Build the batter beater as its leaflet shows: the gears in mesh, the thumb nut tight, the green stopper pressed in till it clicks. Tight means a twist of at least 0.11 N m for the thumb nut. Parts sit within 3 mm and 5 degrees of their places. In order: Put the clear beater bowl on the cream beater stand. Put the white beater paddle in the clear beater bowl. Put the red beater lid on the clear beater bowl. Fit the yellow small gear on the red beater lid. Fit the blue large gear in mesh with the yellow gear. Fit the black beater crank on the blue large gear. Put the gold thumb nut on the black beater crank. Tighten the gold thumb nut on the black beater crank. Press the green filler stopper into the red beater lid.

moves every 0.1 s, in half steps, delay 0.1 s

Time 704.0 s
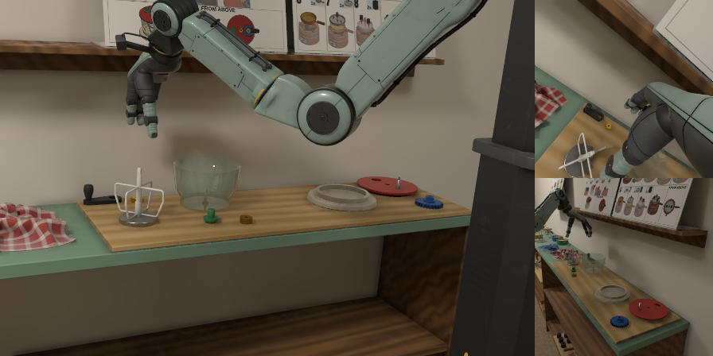C514 R436569602498600500454499589115t519487648i527625649m505626650r484626645e527550549

hold
R500504500
R500516500e500516500
R500526500e500528500
R500526500e500528500
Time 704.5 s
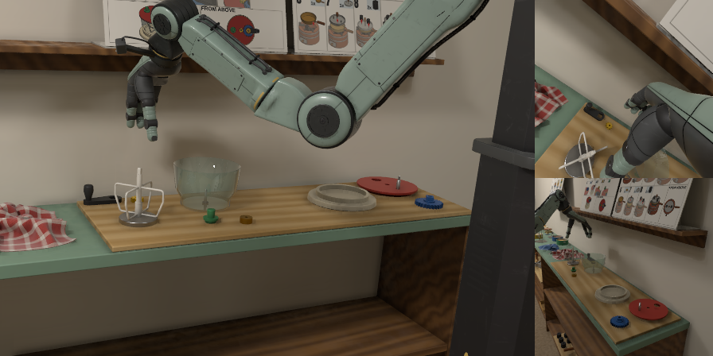C514 R436573602498600500454499589115t519487648i527625649m505626650r484626645e527554549

Re500514500
hold
hold
hold
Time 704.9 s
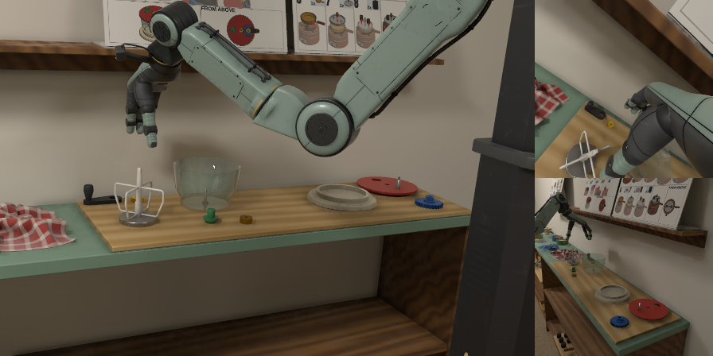C514 R436574602498600501454499589115t519487648i527625649m505626650r484626645e527555549

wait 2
Rt500496499i500505498m500502499
Rt499487494i500516492m500510495r500505497
Rt499479488i500522486m500515490r500513492
Rt501476483i500525480m500523483r500522485
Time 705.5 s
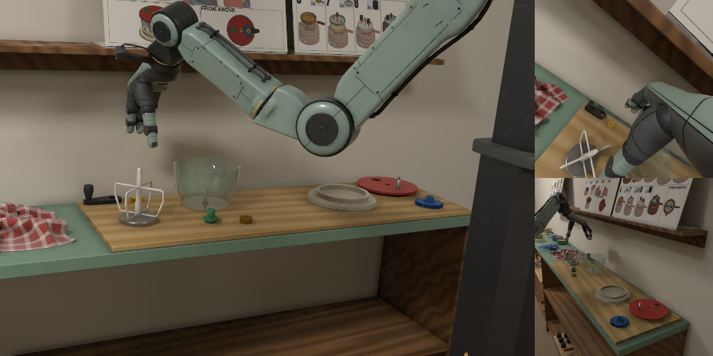C514 R436574602498600501454499589115t519478644i527634646m505632646r484629644e527555549

Rt500483485i500516485m500520482r500521484
Ri500509490m500513488r500512489
Rt498497496r500508492
Rt501498498r500505495
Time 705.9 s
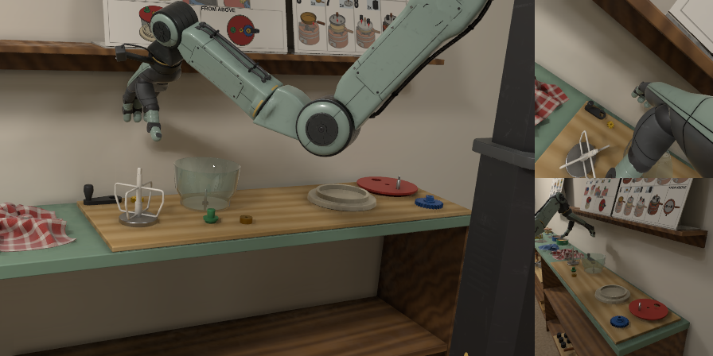C514 R436574602498600501454499589115t519458627i527654628m505654628r484651627e527555549

R502500501t501501500i500497502m500499501r500501500
R515500510500504500500i500498502m500499500r500498502
R530504523500510500500t500507505i500495503m500498501
R548520539500522500500t500502501i500499501m500498502
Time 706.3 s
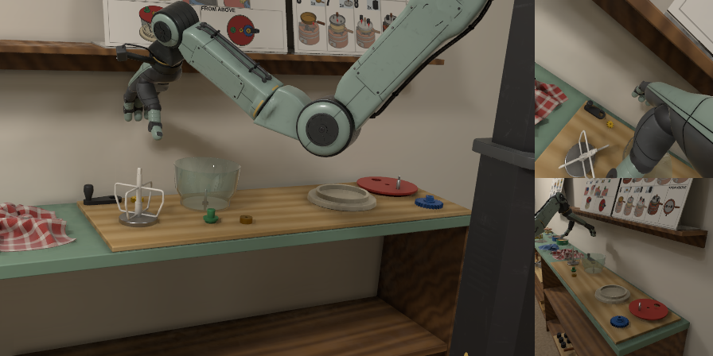C514 R438574603498600501456499590115t519458627i527653628m505654627r484654625e529556550

R564538555500532500500t500505503i500496502m500498501
R573544563500538500500t500499499i500501500m500499502
R575540567500540500500m500500501
R576538566501538498500i500502499
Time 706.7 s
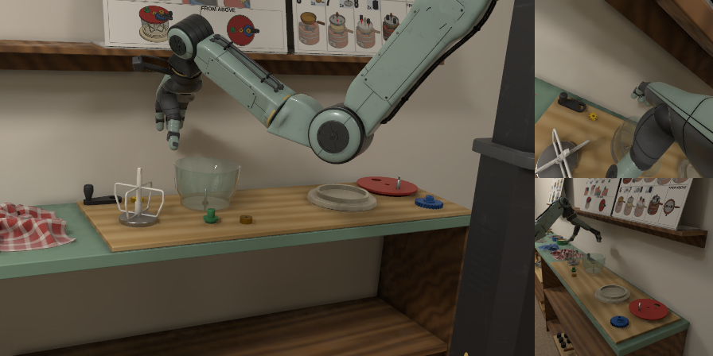C514 R453582616498600501480499598115t519462629i527651630m505653629r484653625e536560552

R573534563501536498500
R558534551501528498500
R537532534501516498500
R518520517
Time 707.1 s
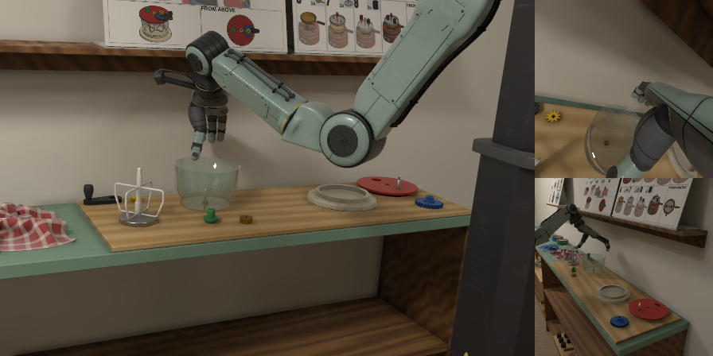C514 R466589627498600501502499600115t519460628i527652629m505653630r484653625e540561555

R504508505500502500500
hold
hold
R499512497
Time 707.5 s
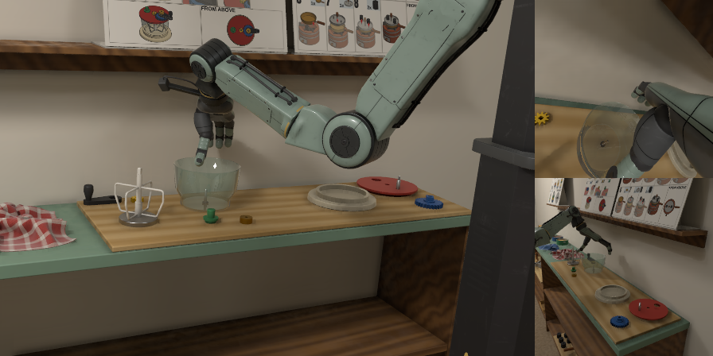C514 R468592630498600501505499600115t519460628i527652629m505653630r484653625e541561555

R498524496
R497530498501500498500
R497526501
R499514502
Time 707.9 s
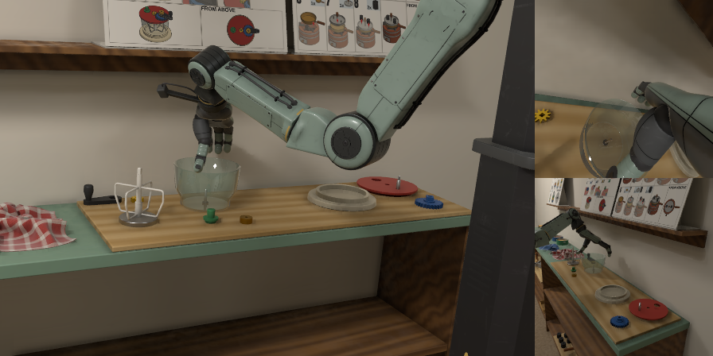C514 R468597629499600501505499600115t519460628i527652629m505653630r484653625e541562555

hold
hold
Rt500501502i500498502m500498502r500498502
Rt500504506i500495505m500495505r500495505
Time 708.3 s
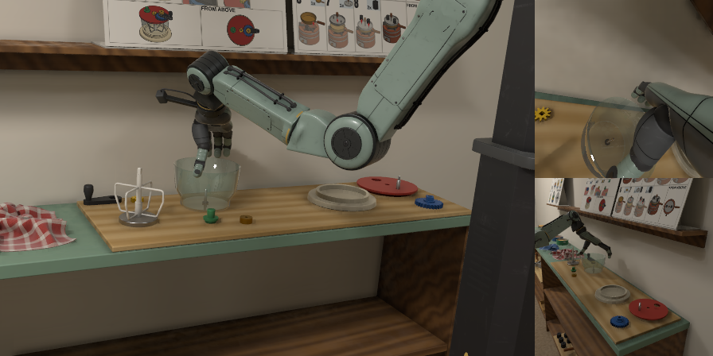C514 R468598630499600502505498600115t519461629i527652629m505652630r484653626e541562555

hold
Rt500505505i500495505m500495505r500495505
Rt500504503i500494505m500495505r500495504
Ri500494505m500494505r500494504
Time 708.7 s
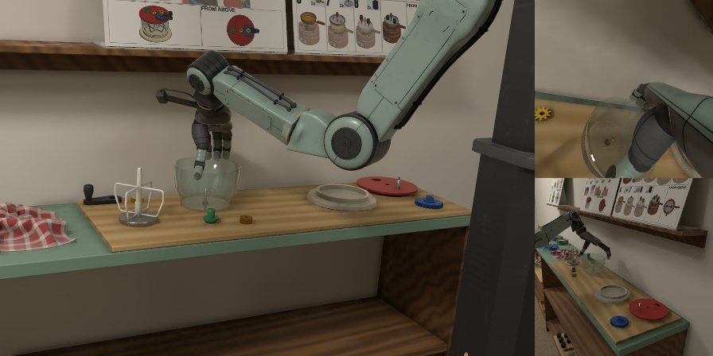C514 R468598630499600502505499600115t519466636i527645636m505646637r484646632e541562554

Rt500498497i500493504m500494504r500494504
Rt500496496i500494504m500494504r500495504
Ri500497502m500494504r500496503
Ri500501499m500495503r500496503
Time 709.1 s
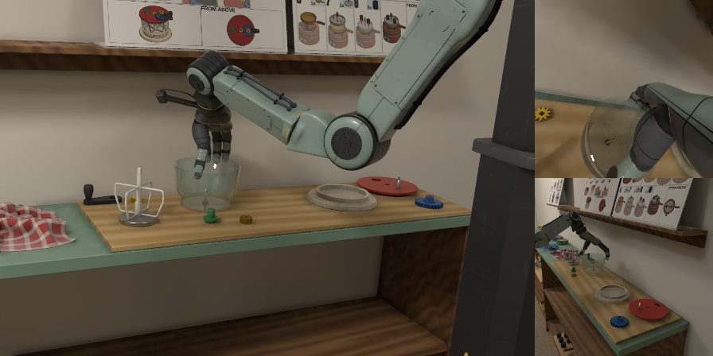C514 R468598630499600502505498600115t519464633i527639641m505639642r484640637e541562554

Rm500495504r500495503
Rt500505503i500497502m500498500r500495504
Rt501517509i500487505m500494500r500496503
Rt501529514i500480507m500490501
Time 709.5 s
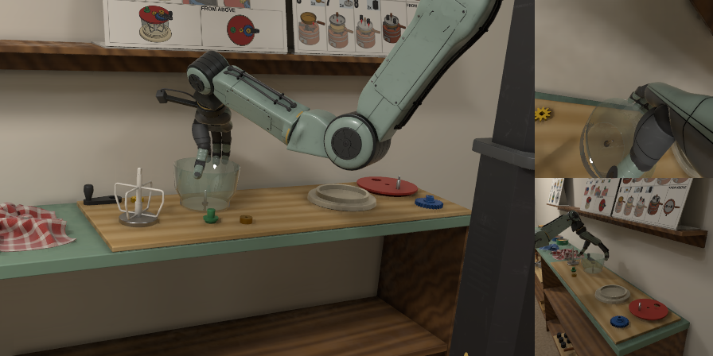C514 R468598629499600501505499600115t520467636i527636642m505635644r484634642e541562555

Rt500529512i499481506m500488502
Rt499528510i499477507m500483504r500499501
Rt499533510i499475508m500481505r500495503
R500502500t499533509i499474508
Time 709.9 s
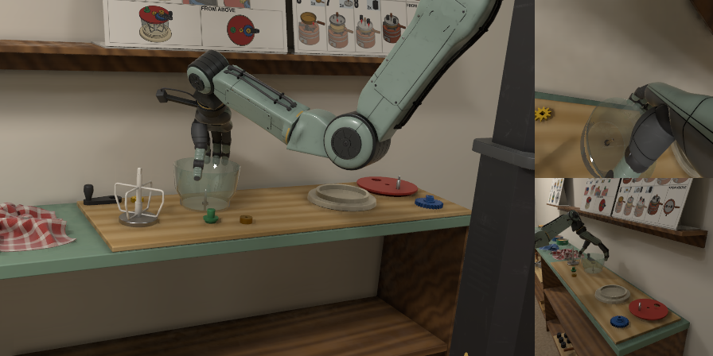C514 R468597630499600501505499600115t521471640i527635643m505635645r484632643e541562555

Rt498533509m501481503r500492502
Ri499473507r500491502
Rt496532508m501480503r501492502
hold
R500504500500500500500t495531508r501493502
R503502499
R511490502
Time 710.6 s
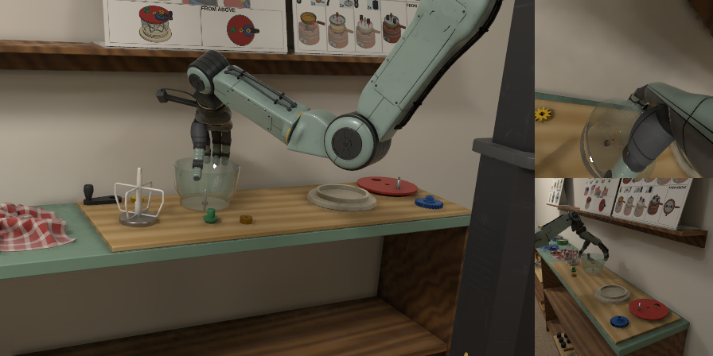C514 R468597630499600502505498600115t521472640i527636643m505635646r483631644e542562554

R523478508t494530508i500472507
R553472521500498500500
R589476533500496500500t493529508m502479503r501492502
R611484539500496500500
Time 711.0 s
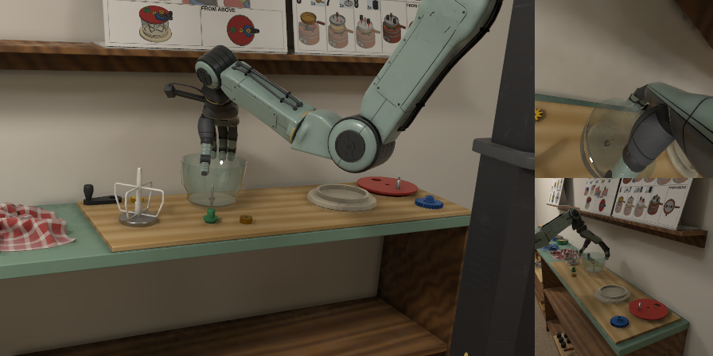C514 R476593633499600502504498600115t521471640i528635643m505635646r484631644e548565554

R619488541500494500500
R621490538500494500500t494528508i498473507
R619486534501494498500
R615486536501494498500
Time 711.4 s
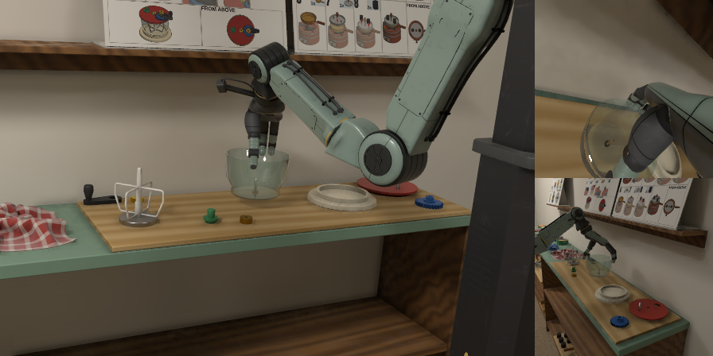C514 R499591640498600501500499600115t519471640i529635643m506634646r484630644e560569553

R616488539501494498500t495527507r501492502
R616490539501496498500
R614490538501496498500
R613490537501496498500t495525507i498472507
